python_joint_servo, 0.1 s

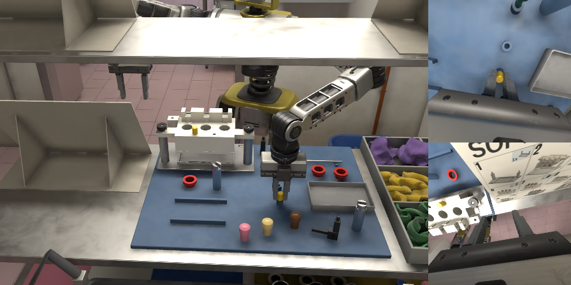R joints 119 37 -109 85 -67 92 24, 491 -201 1111, 0 0 -100, 34 -94 0, 54. L joints 95 39 -108 76 -82 76 -125, 533 252 923, 0 0 -100, -34 94 0, 14. Torso joints 432. Base. Camera 1380 448 1637, -77 -35 -54, -40 91 -2
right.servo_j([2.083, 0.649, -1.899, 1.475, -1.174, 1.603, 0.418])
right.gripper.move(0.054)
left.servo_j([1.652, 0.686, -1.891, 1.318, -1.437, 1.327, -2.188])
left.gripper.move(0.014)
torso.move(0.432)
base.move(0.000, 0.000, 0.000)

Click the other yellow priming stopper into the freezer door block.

left.servo_j([1.662, 0.689, -1.887, 1.322, -1.433, 1.339, -2.187])
left.gripper.move(0.000)
